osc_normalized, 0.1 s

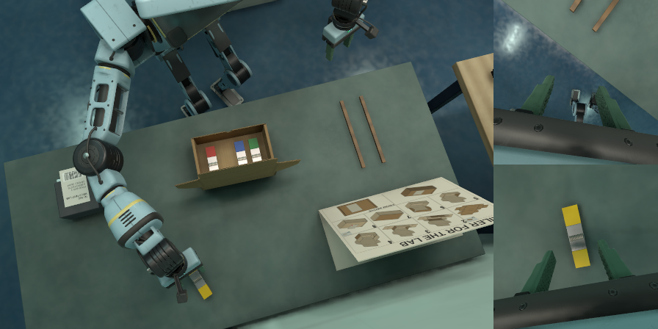R 678 -517 877, 34 -2 -94, -9 -100 -1, 62. L 440 244 964, 17 -1 -98, -1 -100 1, 62. Base. Camera 702 -341 1986, -15 14 -98, 63 77 1

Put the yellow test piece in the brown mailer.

[0.008, 0.002, -0.018, -0.005, 0.003, 0.000, 0.05, 0.000, 0.000, 0.000, 0.000, 0.000, 0.000, -0.12, 0.000, 0.000, 0.000]
